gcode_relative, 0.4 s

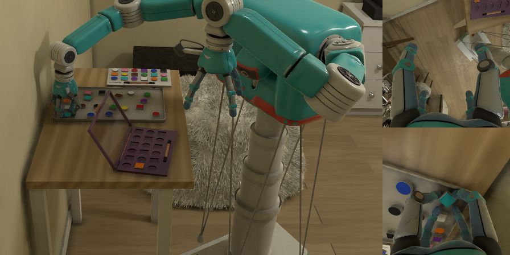R 555 -408 21, 0 0 -100, 58 -81 0, 32, tips 0 -23 123, 23 0 123, 0 23 123, -23 0 123. L 432 243 359, 0 0 -100, 0 -100 0, 126, tips 0 73 123, 73 0 123, 0 -73 123, -73 0 123. Base. Camera 1069 1075 911, -49 -70 -52, -84 54 6

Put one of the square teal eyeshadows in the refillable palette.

T1 G91 G1 X0.5 Y0.6 Z-4.6
